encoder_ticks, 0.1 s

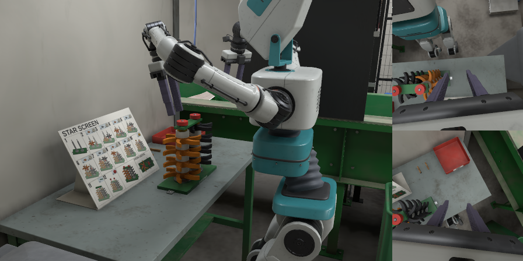R joints 155 67 -117 124 113 -107 92, 338 -334 344, 20 -17 -97, -64 -77 0, 57. L joints 127 42 -101 94 131 -110 -123, 373 209 345, -25 -1 -97, -1 100 -1, 55. Torso joints 336. Base. Camera -137 1348 630, 34 -90 -27, -93 -36 1
3814,2814,722,3458,3336,833,3090,57,3495,2521,894,3119,3541,798,643,55,336,0,0,2048

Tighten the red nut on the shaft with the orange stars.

3814,2812,723,3458,3336,833,3090,57,3493,2522,893,3118,3540,794,642,55,336,0,0,2048
